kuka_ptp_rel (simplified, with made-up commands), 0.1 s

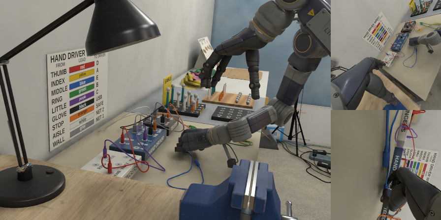R joints 68 21 -108 92 -44 -76 20, 478 -263 8, 16 -81 -56, 98 20 0, 1, tips 18 35 105, 18 57 107, 6 43 73, -10 40 65, -21 39 58. L joints 47 78 -49 99 86 -93 -9, 480 168 338, 5 2 -100, -59 81 -2, 96, tips 15 12 123, 21 -106 124, 4 -106 125, -13 -107 122, -28 -104 102. Torso joints 598. Base. Camera 745 901 500, -15 -95 -28, -99 14 6

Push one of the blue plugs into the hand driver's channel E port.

R: PTP_REL {A1 -2.00, A2 -0.14, A3 5.84, A4 4.48, A5 4.68, A6 -1.40, A7 -5.14}
R: GRIP(0.1)
R: SET_thumb({thumb_x -1.6, thumb_y -1.7, thumb_z 1.6})
R: SET_index({index_x -0.6, index_y 0.8, index_z 1.3})
R: SET_middle({middle_x 0.0, middle_y 0.0, middle_z -1.8})
R: SET_ring({ring_x 0.0, ring_y 0.0, ring_z -1.6})
